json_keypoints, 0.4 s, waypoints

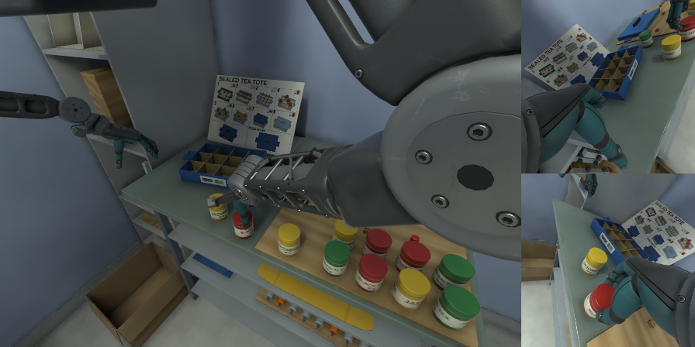R 174 -169 65, 0 0 -100, 87 50 0, 48, tips 15 15 125, 24 78 126, 6 77 125, -10 40 61. L 303 246 114, 0 0 -100, -71 71 0, 96, tips 15 12 123, 21 -106 124, 4 -106 125, -13 -107 122. Base. Camera -242 -350 532, 77 23 -59, 26 -97 -5
{"right": {"points": [174.2, -168.3, 185.4, 144.3, -185.5, 65.6, 203.0, -151.5, 65.3], "thumb": [15.0, 14.7, 124.5], "index": [23.9, 77.7, 125.6], "middle": [6.2, 77.5, 125.3], "ring": [-10.0, 40.2, 61.3]}, "left": {"points": [302.9, 245.8, 233.8, 261.8, 287.0, 113.9, 343.9, 205.1, 113.7], "thumb": [15.1, 12.0, 123.1], "index": [21.1, -105.7, 124.2], "middle": [4.0, -106.2, 125.3], "ring": [-12.5, -106.9, 121.5]}, "base": [0.0, 0.0, 0.000]}

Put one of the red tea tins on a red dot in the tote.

{"right": {"points": [174.2, -168.2, 196.4, 150.8, -181.6, 76.5, 196.5, -155.1, 76.3], "thumb": [16.0, 30.5, 122.5], "index": [23.5, 70.0, 124.6], "middle": [6.2, 70.5, 123.8], "ring": [-10.0, 40.6, 58.4]}}
